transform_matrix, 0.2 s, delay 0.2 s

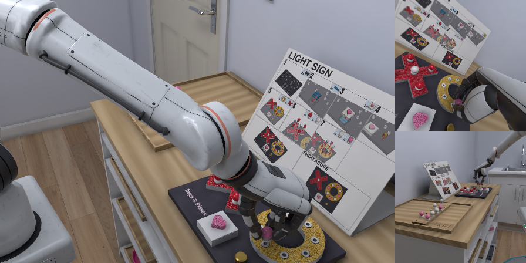R 474 -415 76, 0 0 -100, 93 -37 0, 13, tips 22 48 176, 34 81 177, 9 83 177, -14 60 80, -31 59 73. Base. Camera 51 -742 639, 51 67 -54, 79 -61 0
matrix: 0.368 0.930 -0.001 0.474 0.930 -0.368 -0.001 -0.415 -0.002 0.000 -1.000 0.076; gripper: 0.013; thumb: 0.022 0.048 0.176; index: 0.034 0.081 0.177; middle: 0.009 0.083 0.177; ring: -0.014 0.060 0.080; little: -0.031 0.059 0.073
base: 0.000 0.000 0.000

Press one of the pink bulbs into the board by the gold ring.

matrix: 0.369 0.930 0.000 0.475 0.930 -0.369 -0.001 -0.416 -0.001 0.000 -1.000 0.067; gripper: 0.001; thumb: 0.025 0.063 0.171; index: 0.032 0.075 0.175; middle: 0.009 0.075 0.174; ring: -0.014 0.061 0.079; little: -0.031 0.059 0.072
